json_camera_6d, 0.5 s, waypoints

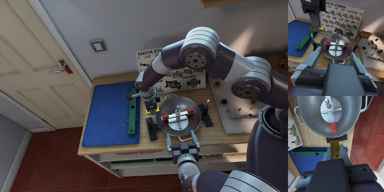R 44 71 846, 18 57 80, 18 78 -60, 25. L 158 174 727, 2 -51 86, 98 -14 -11, 94. Base. Camera 937, -18 -57 -80
{"right": {"position": [0.044, 0.071, 0.846], "rotation": [0.966, -0.256, -0.037, 0.183, 0.778, -0.601], "gripper": 0.025}, "left": {"position": [0.158, 0.174, 0.727], "rotation": [-0.178, -0.849, -0.497, 0.984, -0.142, -0.110], "gripper": 0.094}, "base": [0.000, 0.000, 0.000]}

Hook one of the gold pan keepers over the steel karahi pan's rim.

{"right": {"position": [0.031, 0.086, 0.862], "rotation": [0.967, -0.253, -0.034, 0.184, 0.782, -0.595], "gripper": 0.000}, "left": {"position": [0.158, 0.174, 0.727], "rotation": [-0.177, -0.849, -0.497, 0.984, -0.141, -0.110], "gripper": 0.094}, "base": [0.000, 0.000, 0.000]}
